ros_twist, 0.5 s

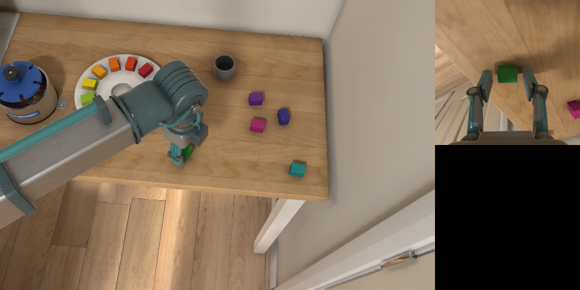R 539 -578 29, 0 0 -100, 88 -48 0, 48. Base. Camera 185 -641 801, 43 -1 -90, 7 -100 4

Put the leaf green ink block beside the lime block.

twist: {linear: {x: 0.000, y: 0.000, z: 0.000}, angular: {x: 0.00, y: 0.00, z: 0.00}}
gripper: {position: 0.018}
cmd_vel: {linear: {x: 0.000, y: 0.000}, angular: {z: 0.000}}
